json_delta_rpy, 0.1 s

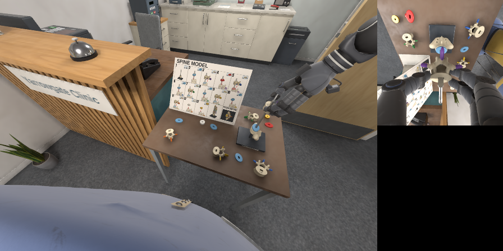R 598 -106 246, -3 41 -91, -100 -6 0, 40, tips 0 -32 176, 15 30 178, -15 31 178. Base. Camera 124 27 575, 57 27 -78, 43 -90 -1

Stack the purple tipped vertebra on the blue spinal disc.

{"arm": {"position": {"x": -0.2, "y": -0.2, "z": -2.3}, "grip": 0.17}}
